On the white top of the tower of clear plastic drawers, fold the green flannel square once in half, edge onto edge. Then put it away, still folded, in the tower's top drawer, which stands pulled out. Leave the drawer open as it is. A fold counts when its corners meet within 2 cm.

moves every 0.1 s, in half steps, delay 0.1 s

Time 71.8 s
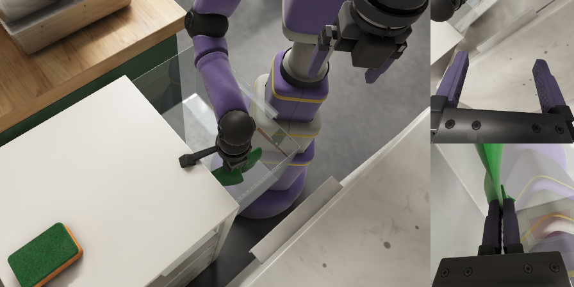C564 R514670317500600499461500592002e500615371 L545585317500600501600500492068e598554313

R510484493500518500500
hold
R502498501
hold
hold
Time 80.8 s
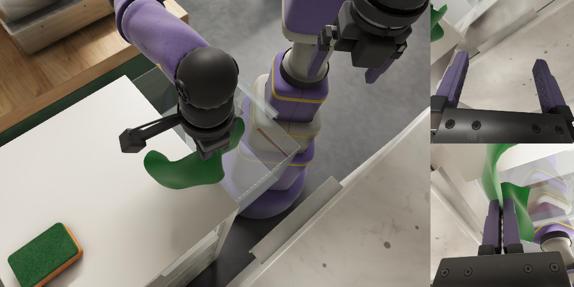C564 R499614301500600499453500588002e474579350 L545585317500600501600500492068e598554313

hold
hold
hold
hold
hold
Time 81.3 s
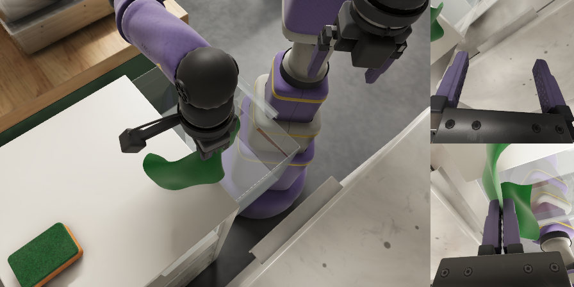C564 R499614301500600499453500588002e474579350 L545585317500600501600500492068e598554313

hold
hold
hold
hold
hold
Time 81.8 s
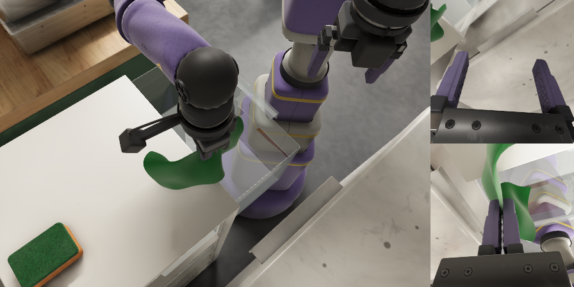C564 R499614301500600499453500588002e474579350 L545585317500600501600500492068e598554313

R496510509
R488524519
R480524530498496499500
R474518538497492498500
R470514543497490498500
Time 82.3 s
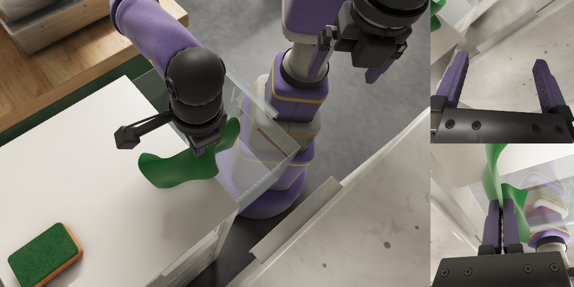C564 R494620306501600498450502586002e469578358 L544585317500600501600500492068e598554313

R468514541497488498500
R468516541495488496500
R469520544494488495500
R467524543494488495500
R467526543494490495500
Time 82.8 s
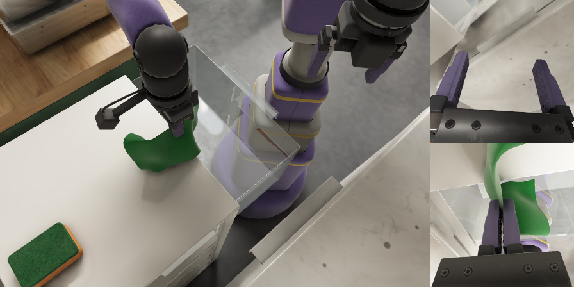C564 R485625317505600493440509580002e463569373 L544585317500600501600500492068e598554313

R467532543492492494500
R470536543489492492500
R472536537486494489500
R473536532484498488500
R473534525482500484500
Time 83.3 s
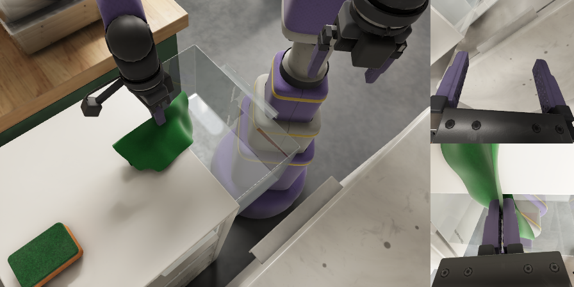C564 R476636328515597483437523574002e462557381 L545585317500600501600500492068e598554313

R474532518479500481500
R474526508478500483500
R474518498478500486500
R473510489481500488500
R471504483486500489500
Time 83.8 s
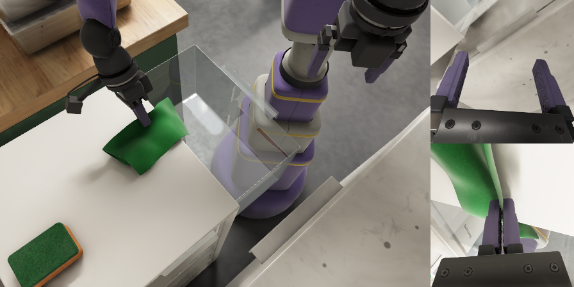C564 R467643328530589465442546568002e462559382 L544585317500600501600500492068e598554313

R471500478
R474498478496500499500
R487498487
R500496497
hold
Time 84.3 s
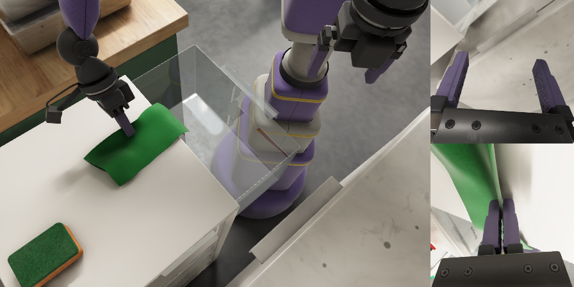C564 R462643324532587461444550566002e462563380 L544585317500600501600500492068e598554313

hold
hold
hold
hold
hold
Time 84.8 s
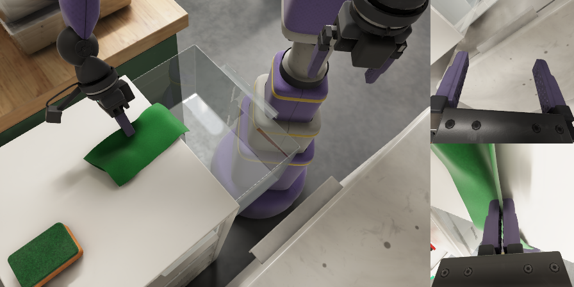C564 R462643324532587461444550566002e462563380 L544585317500600501600500492068e598554313

hold
R502498501500500500512
R500496503500500500526
R502492504
R501486506502498501521
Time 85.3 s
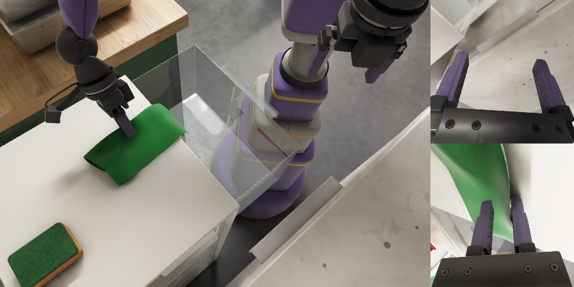C564 R462642324532587462444550566028e462562380 L545585317500600501600500492068e598554313

R497474513510492507500
R495462519516482515510
R505452524524464528500
R515450524529448537504
R517464521525448537500
